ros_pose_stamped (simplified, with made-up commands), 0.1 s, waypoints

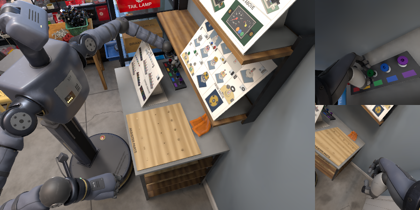R 441 -300 352, 0 0 -100, 76 65 0, 11, tips 17 28 107, 17 66 108, 6 43 74, -10 40 66, -21 39 60. L 450 651 77, -10 -10 -99, -69 -71 14, 29, tips 15 -25 124, 24 -69 125, 6 -69 126, -10 -41 63, -21 -39 58. Base. Camera 661 -401 1082, -19 55 -81, 95 31 -1
right_pose: {position: {x: 0.4413, y: -0.3005, z: 0.3518}, orientation: {x: -0.420, y: -0.908, z: -0.001, w: 0.002}}
right_gripper: {position: 0.0113}
right_thumb: {thumb_x: 0.0170, thumb_y: 0.0283, thumb_z: 0.1066}
right_index: {index_x: 0.0173, index_y: 0.0659, index_z: 0.1083}
right_middle: {middle_x: 0.0064, middle_y: 0.0433, middle_z: 0.0739}
right_ring: {ring_x: -0.0096, ring_y: 0.0401, ring_z: 0.0657}
right_little: {little_x: -0.0209, little_y: 0.0390, little_z: 0.0596}
left_pose: {position: {x: 0.4504, y: 0.6506, z: 0.0769}, orientation: {x: 0.924, y: -0.377, z: -0.029, w: 0.066}}
left_gripper: {position: 0.0294}
left_thumb: {thumb_x: 0.0147, thumb_y: -0.0245, thumb_z: 0.1243}
left_index: {index_x: 0.0236, index_y: -0.0688, index_z: 0.1249}
left_middle: {middle_x: 0.0058, middle_y: -0.0691, middle_z: 0.1256}
left_ring: {ring_x: -0.0102, ring_y: -0.0411, ring_z: 0.0630}
left_little: {little_x: -0.0212, little_y: -0.0388, little_z: 0.0581}
base: {forward: 0.0000, left: 0.0000, turn_left: 0.000}

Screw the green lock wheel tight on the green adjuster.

right_pose: {position: {x: 0.4421, y: -0.2998, z: 0.3514}, orientation: {x: -0.420, y: -0.908, z: -0.001, w: 0.003}}
right_gripper: {position: 0.0116}
right_thumb: {thumb_x: 0.0170, thumb_y: 0.0284, thumb_z: 0.1066}
right_index: {index_x: 0.0171, index_y: 0.0658, index_z: 0.1082}
right_middle: {middle_x: 0.0064, middle_y: 0.0434, middle_z: 0.0731}
right_ring: {ring_x: -0.0096, ring_y: 0.0400, ring_z: 0.0657}
right_little: {little_x: -0.0213, little_y: 0.0391, little_z: 0.0589}
left_pose: {position: {x: 0.4510, y: 0.6516, z: 0.0719}, orientation: {x: 0.997, y: 0.039, z: 0.003, w: 0.070}}
left_gripper: {position: 0.0289}
left_thumb: {thumb_x: 0.0147, thumb_y: -0.0243, thumb_z: 0.1243}
left_index: {index_x: 0.0235, index_y: -0.0681, index_z: 0.1249}
left_middle: {middle_x: 0.0058, middle_y: -0.0691, middle_z: 0.1257}
left_ring: {ring_x: -0.0102, ring_y: -0.0411, ring_z: 0.0656}
left_little: {little_x: -0.0212, little_y: -0.0387, little_z: 0.0598}
base: {forward: 0.0000, left: 0.0003, turn_left: 0.001}
